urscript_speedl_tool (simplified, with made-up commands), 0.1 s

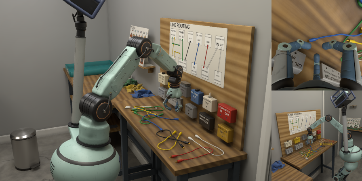R 223 649 1668, 0 100 0, -47 0 88, 33, tips 0 -25 133, 21 12 133, -21 12 132. Base. Camera 714, -1 29 96, 100 2 0

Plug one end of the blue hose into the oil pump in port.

speedl(in_tool([0.001, -0.001, -0.012, 0.00, 0.00, 0.00]), a=5)
rq_move(196)
set_thumb([0.000, 0.000, 0.000])
set_index([0.000, 0.000, 0.000])
set_middle([0.000, 0.000, 0.000])
set_base([0.000, 0.000, 0.00])
